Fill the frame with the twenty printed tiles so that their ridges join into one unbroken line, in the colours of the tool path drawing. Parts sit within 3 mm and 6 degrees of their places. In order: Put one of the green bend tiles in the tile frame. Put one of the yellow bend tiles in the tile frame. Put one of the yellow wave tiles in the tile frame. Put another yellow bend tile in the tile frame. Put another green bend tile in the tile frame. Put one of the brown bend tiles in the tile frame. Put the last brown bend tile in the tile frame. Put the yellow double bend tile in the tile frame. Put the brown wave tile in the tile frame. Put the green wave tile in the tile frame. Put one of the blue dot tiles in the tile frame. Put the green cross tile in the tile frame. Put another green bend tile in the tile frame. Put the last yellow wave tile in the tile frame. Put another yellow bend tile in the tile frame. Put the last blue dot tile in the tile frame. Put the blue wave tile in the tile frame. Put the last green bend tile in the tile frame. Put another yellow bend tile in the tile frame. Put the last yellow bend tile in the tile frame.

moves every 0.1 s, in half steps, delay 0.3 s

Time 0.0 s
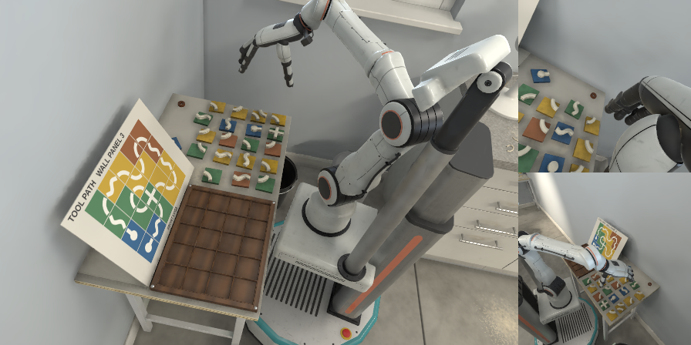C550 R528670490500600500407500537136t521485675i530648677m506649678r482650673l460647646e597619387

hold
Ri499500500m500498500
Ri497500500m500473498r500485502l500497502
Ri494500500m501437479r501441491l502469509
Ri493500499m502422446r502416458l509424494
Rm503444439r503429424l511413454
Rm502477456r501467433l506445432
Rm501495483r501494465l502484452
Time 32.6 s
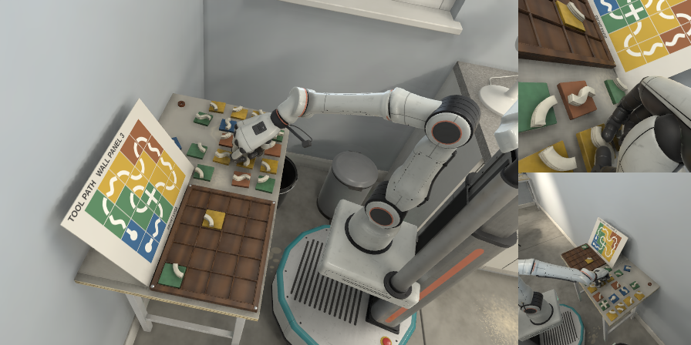C550 R516729450484596521410494456000t524550654i526579656m509562597r486557588l470557579e631628400

R467472427i501495498m500501497r499501497l500501497
R454486404498498501500t501506497i501494497m500501497r499501497
R448496391t501507497m500501498r500502498
R448498384500498503500i501494497l500501499
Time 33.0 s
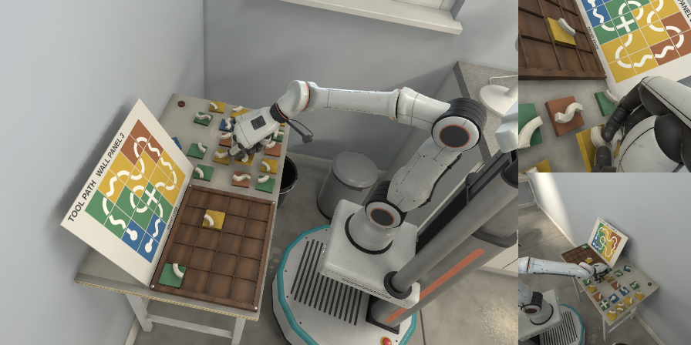C550 R513720445484596521410494456000t524551655i526580656m509562592r486558583l470558575e634628398

R446498378500496503500t501508497i501493497m500501499r500502499
R445498380
R445498380
R446498378497496502500
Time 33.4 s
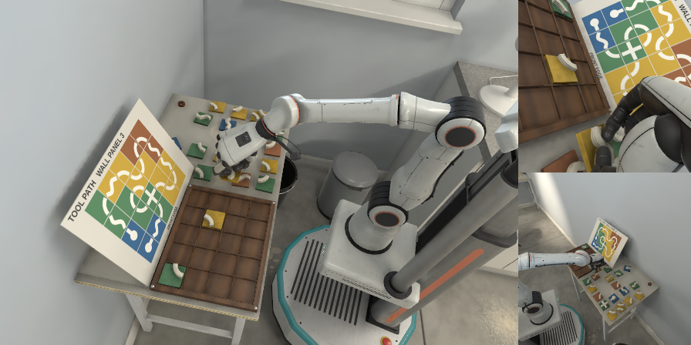C550 R502718422484596521411495455000t524551654i526579656m509563590r486560580l469559573e635628400

R447500379
R445502380
R447506382498496504500
R450512390
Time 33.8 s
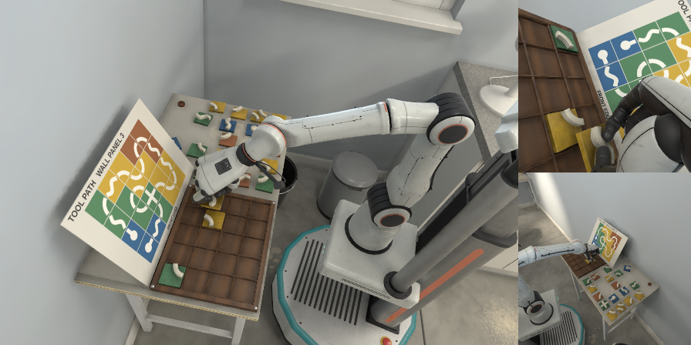C550 R489718396484596521411495454000t524551655i526579657m509564589r486561580l469560572e626628402

R458514406
R467512427497498502500
R481508456
R491506479
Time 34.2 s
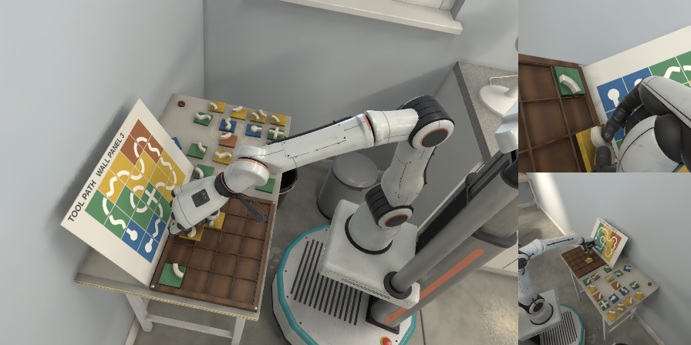C550 R477720371483596521412495452000t524551655i526579657m509564589r486561580l469560572e612630398

hold
hold
hold
hold
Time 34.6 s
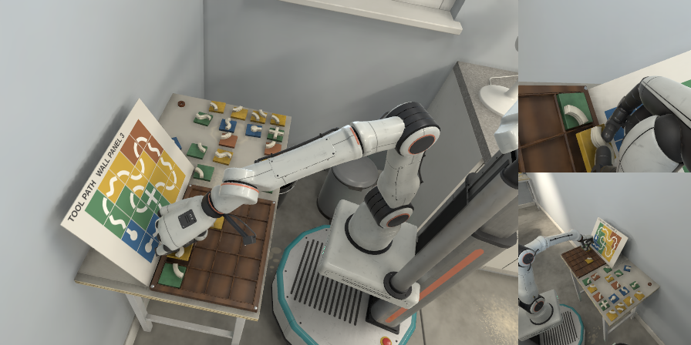C550 R472722360483596520413494452000t524551655i526579657m509564589r486561580l469560572e605631395

R501504502496504498500
R501510502495506496500
R501516502496504498500
R501516502497504500500
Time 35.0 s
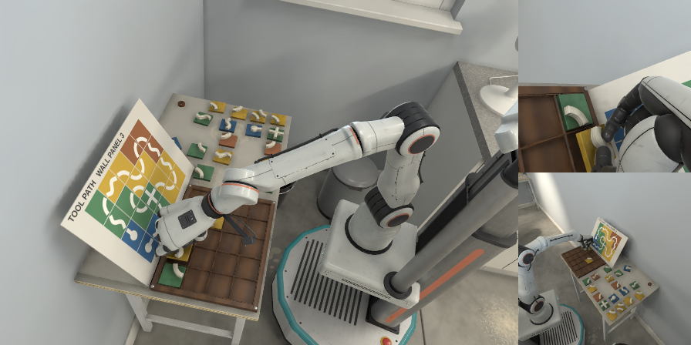C550 R472722360482596520413494452000t524551655i526579657m509564589r486561580l469560572e605631395

R503516500
R503512500500500500500
R501508502
R501506502t502506497i501494497
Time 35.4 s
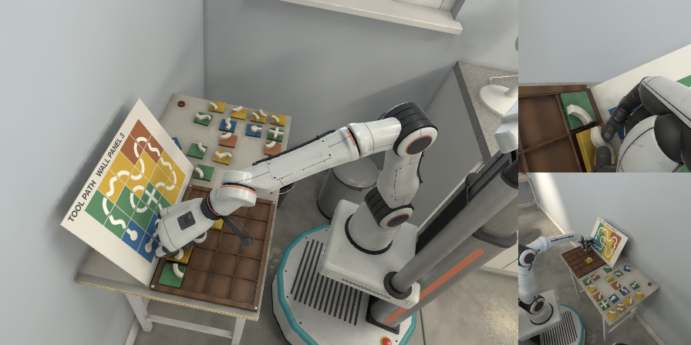C550 R472726360485597517411494455000t524551655i526579657m509564589r486561580l469560572e603632395

R499506498t500502499i500498499
R496504495t500499500i500501500
Rt500499500i500502500
Rt501498500i500503500
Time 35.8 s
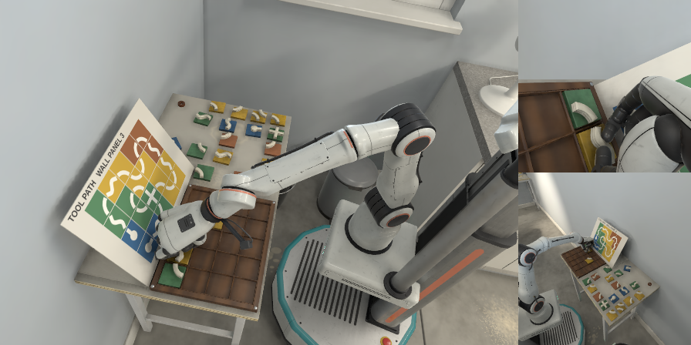C550 R472728359485597517411494455000t524551655i526579657m509564589r486561580l469560572e603632394

Rt501498500i500503500
Rt501496500i499507500m500499503r500499502l500499502
R501502502i499507501m500499508r500498506l500500504
Rt501497501i499506501m500499508r500498505l500498505
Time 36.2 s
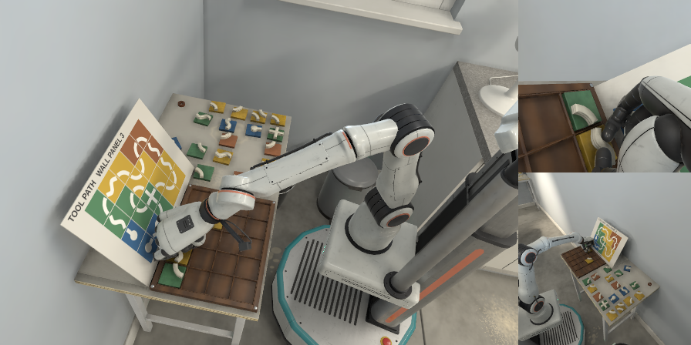C550 R471729359485597517411494455003t523549654i526581656m509564589r486561580l469560572e602632394

R501494502m499500509r500498509l501497508
R502484503t501498501i499502501m499499508l501498505
R506470511i499500500m500500503r500499506l501500504
R510460523t500502500i500498500m500500503r500500503l501500502
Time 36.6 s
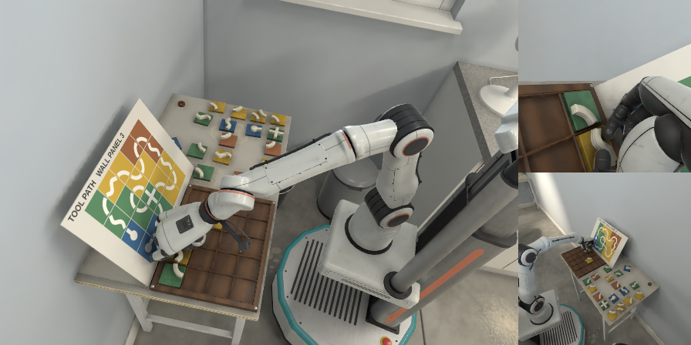C550 R471729359485597517411494455008t524546654i525587656m509563596r486559585l468559576e602632394

R517458548499500498500m500500503r500500503
R521464573496500498500t499503500m500500503l500499502
R527476598495500496500m500500502
R533488611495498496500l500499501
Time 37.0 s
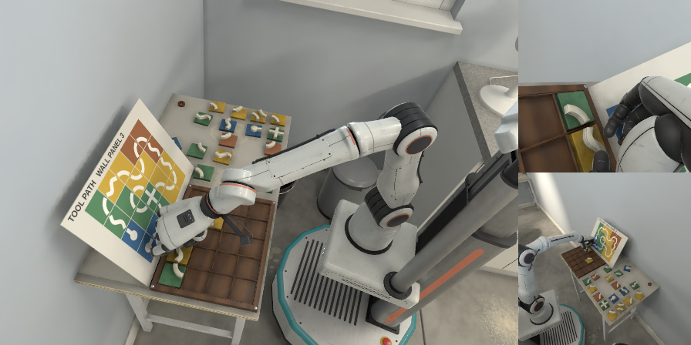C550 R472723361485597517411494455010t525544655i525589657m509562602r486557592l469557582e604631395

R533494621m500500501l501499501
R531498625498500497500
R528500628496500495500
R525500627496500495500
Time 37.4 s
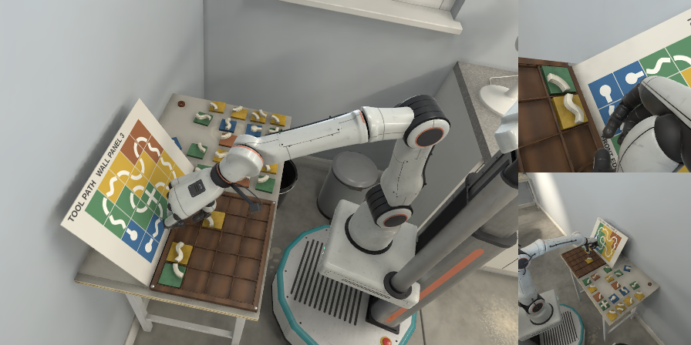C550 R477718380486598514411493455007t524547655i525588657m509562605r486557594l469556584e613629400

R522500627496500495500
R518502628496500495500
R516502629496500495500
R514502626496500495500
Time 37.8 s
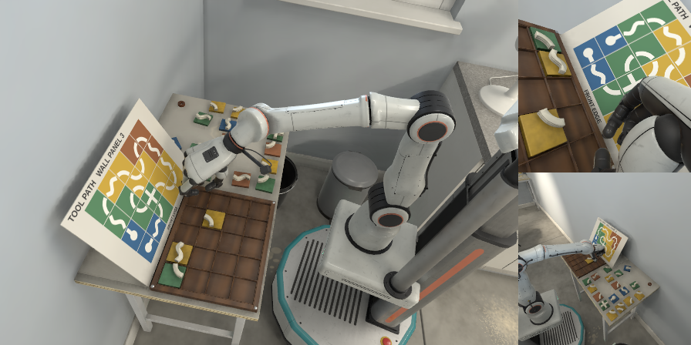C550 R484718407487599510411493454006t524547655i525588657m509562605r486557594l470555585e617629404

R509502627498500497500
R506502629498500497500
R506502629496498495500
R505500628
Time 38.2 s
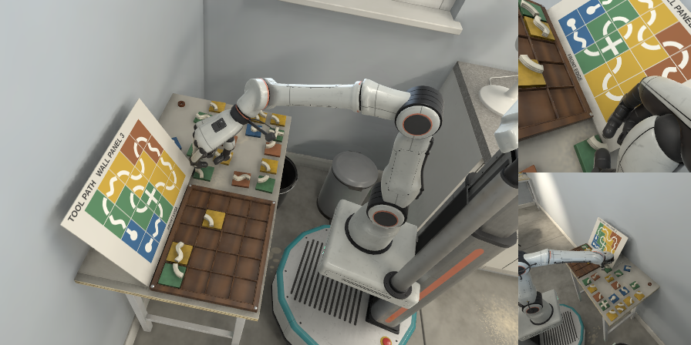C550 R488718434488599506411492454006t524547655i525588657m509562605r486557594l470555585e613630409

R501500626498500497500
R497500626496500495500
R492504627496500495500
R491506626498500497500
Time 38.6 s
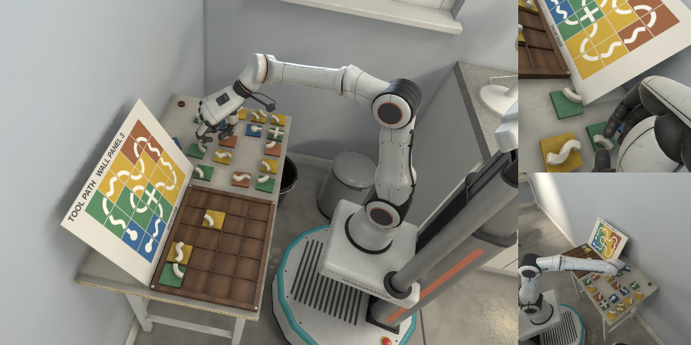C550 R489718462490599503412492453006t524547655i525588657m509562605r486557594l470555585e603634421

R489512620498500497500
R488518615
R487522598499500498500
R487520578499500498500
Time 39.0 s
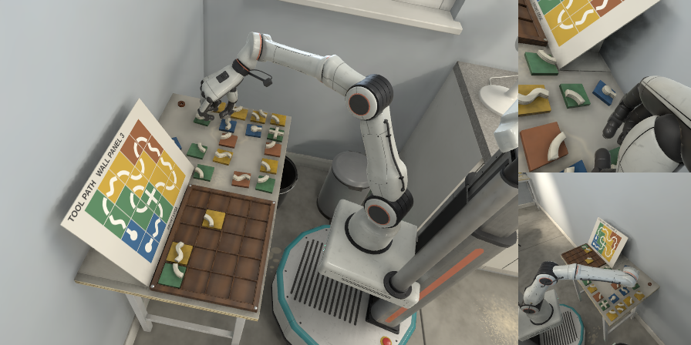C550 R488719490492600499412493453006t524547655i525588657m509562605r486557594l470555585e592645438

R489516549
R494512525
hold
hold
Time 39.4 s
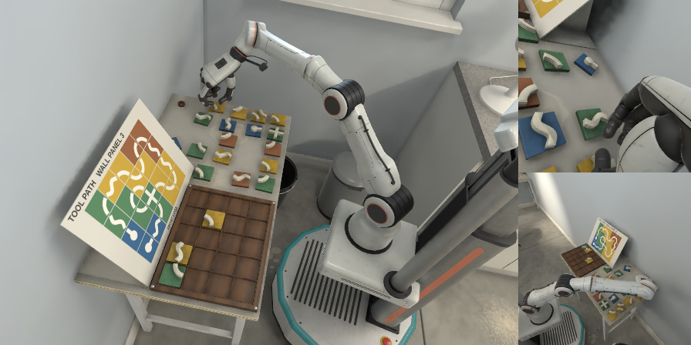C550 R486723512494600496412493452006t524547655i525588657m509562605r486557594l470555585e583663456

hold
hold
hold
hold
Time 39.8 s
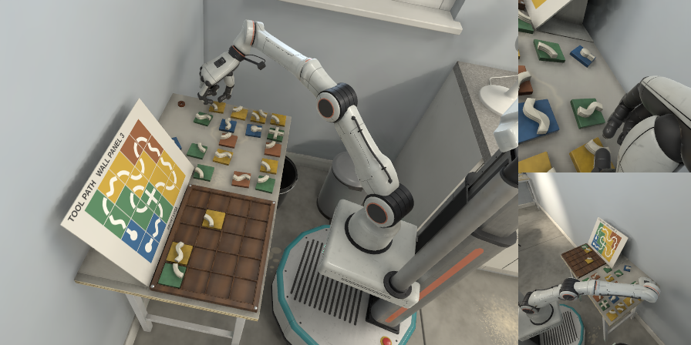C550 R485725515494600497412493453006t524547655i525588657m509562605r486557594l470555585e581667458

hold
R500498497
hold
R500498497
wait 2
R502508499
R500518497498500501500
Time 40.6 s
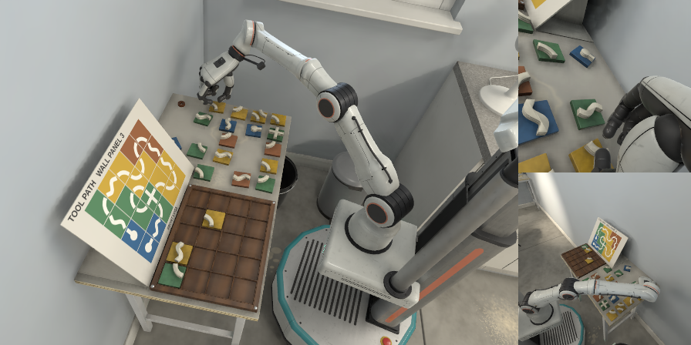C550 R485725515494600497412494453006t524547655i525588657m509562605r486557594l470555585e581667458

R500522497
R502520499500500500500
R502514499
R499510498t500502500i500497500
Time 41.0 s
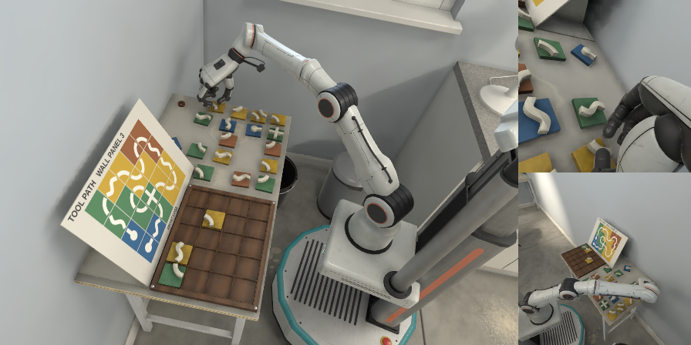C550 R484728515494600496412493453006t524547655i525588657m509562605r486557594l470555585e581667458

R499506498t501504500i501494500
R502504499
Rt500499500i501494500
Ri500494500
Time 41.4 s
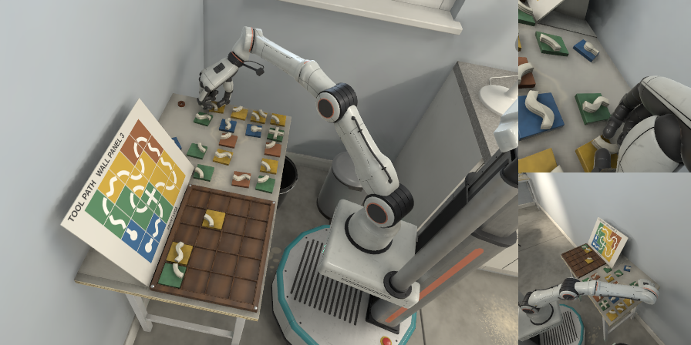C550 R484731515494600496412493453005t524548655i525586657m509562605r486557594l470555585e581667458

Ri500498500
Rt500502499i500498498m500500499r500500499l500500499
Rt501506498i501496497m500500496r500500496l500501497
Rt501508497i501494496m500499495l501501496
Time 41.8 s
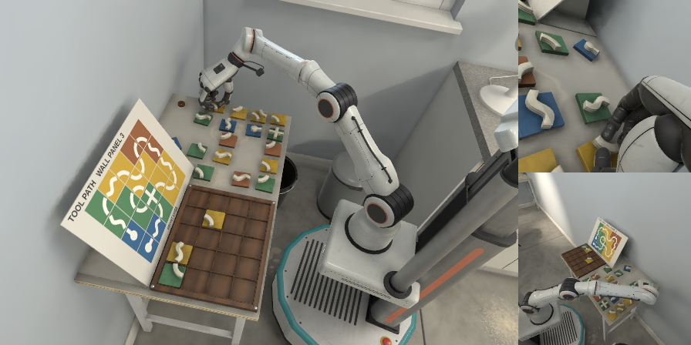C550 R484731515494600496412493453001t524548655i526580657m509562605r486557594l470555585e581667458

Rm500500495r500500496l501501496
Ri501493497m500500495r500500496l501501496
R502492499m500500496r500500496
R502482499m500500496r500501496l500501497
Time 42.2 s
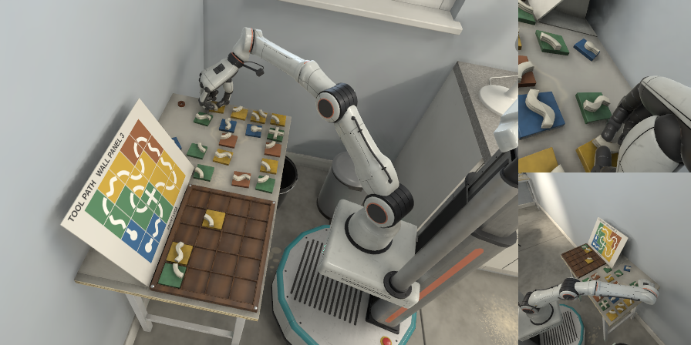C550 R484732515494600496412493453000t524550654i526579656m509561601r486557590l470556581e581667458

R503468498m500500496r500501496l500501497
R502456496
R504452482500494500500m500500496r499501496l500501497
R507454464500488500500
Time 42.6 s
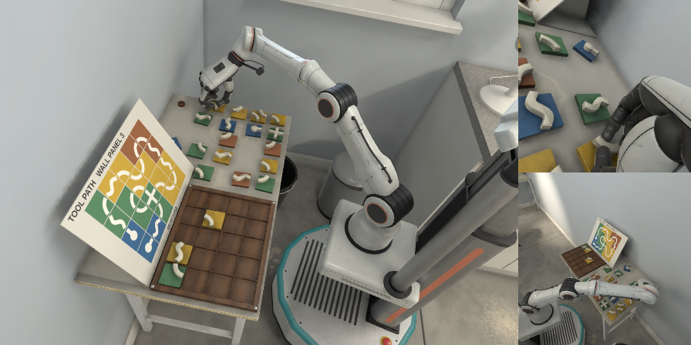C550 R484730515494600496412493453000t525550654i526579656m509562596r486558586l470557577e581667458

R512464437500482500500m500501497r499501497l500501497
R517478414499474498500
R518490395499468498500m500502498r500502498
R518496383499466498500
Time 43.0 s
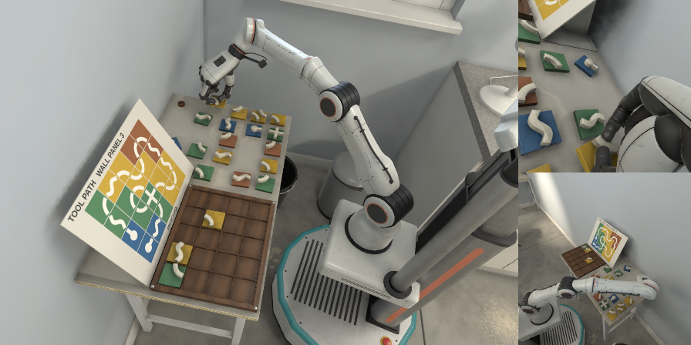C550 R485720510494600496415493447000t525550654i526579656m509562591r486558582l469559574e582665456

R517498378499464498500
R515498375499464498500
R511498377498464497500
R509498377498462497500
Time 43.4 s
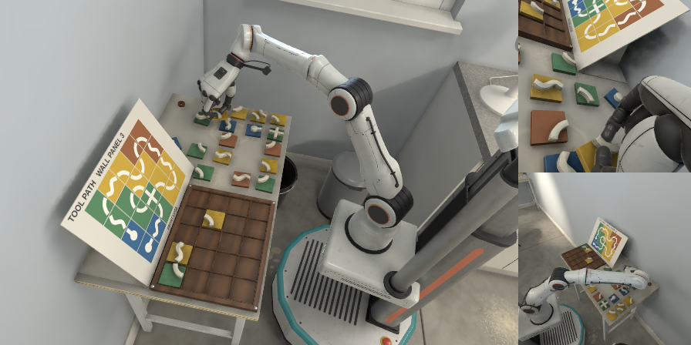C550 R489719486494600496430493429000t525550654i526579656m509564589r486560580l469559572e585653446

R506498377498462497500
R506496377499464498500
R501496378497464500500
R495498380496464498500
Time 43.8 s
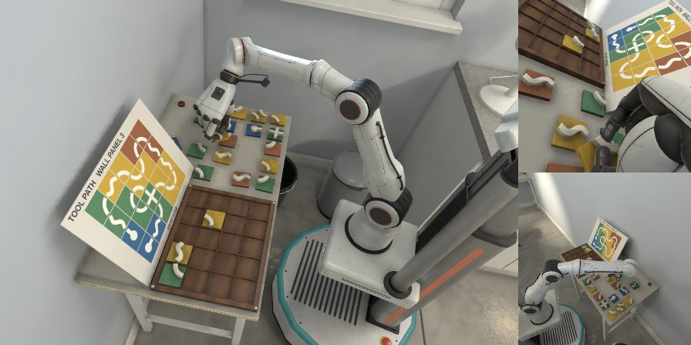C550 R490719459496600495452494412000t525550654i526579656m509564589r486560580l469559572e586646434

R491500381498464497500
R489500382499464498500
R485498380497464500500
R483498379497464500500
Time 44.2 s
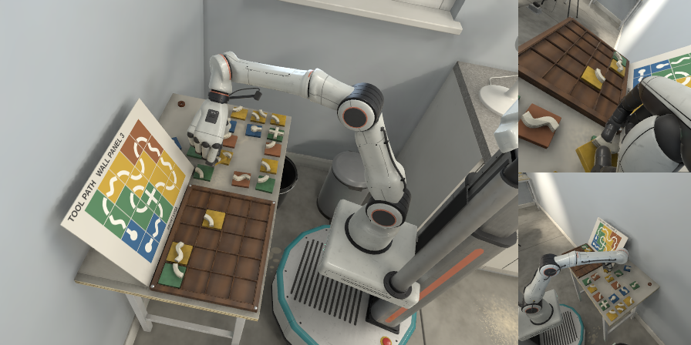C550 R490718433498600494478494403000t525550654i526579656m509564589r486560580l469559572e585643425

R481500383499466498500
R481500383499466498500
R478504386497466500500
R476508387497466500500
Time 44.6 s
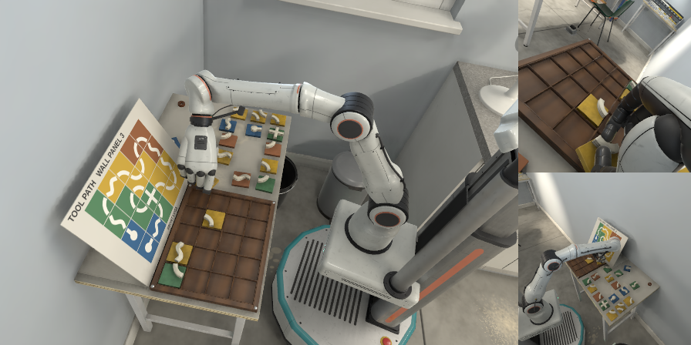C550 R486718407500600494505494400000t525550654i526579656m509564589r486560580l469559572e579645417

R477512402498470501500
R480512419498476501500
R486510445498484501500
R492508471498490501500
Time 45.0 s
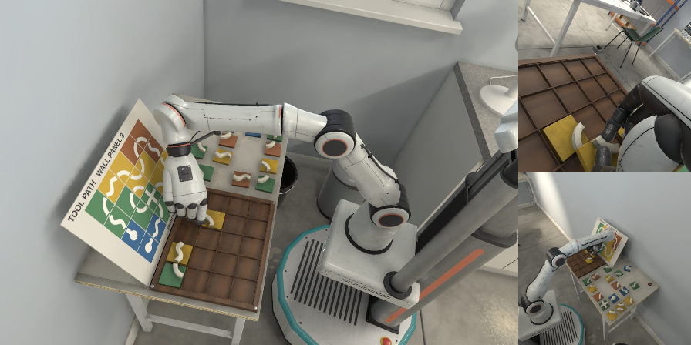C550 R480720382503600495531494405000t525550654i526579656m509564589r486560580l469559572e568652408

R497502490
R502498499
hold
hold
